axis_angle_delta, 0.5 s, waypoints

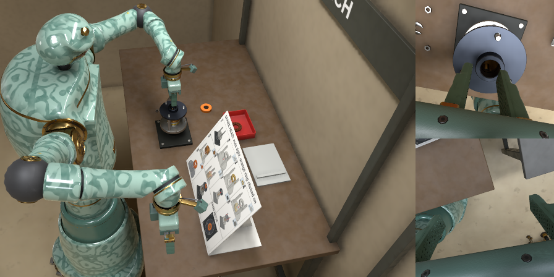R 330 -465 319, 0 0 -100, 0 -100 0, 110. L 381 187 190, 0 0 -100, 9 -100 0, 32. Base. Camera 322 -1011 1290, 12 66 -74, 99 -12 5

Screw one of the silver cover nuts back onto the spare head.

right position: 0.0 0.1 0.0
left position: 1.5 9.2 -0.2; rotation: 0.30 0.94 0.15 0.3; gripper: 2.2
base: 0.0 0.0 0.0
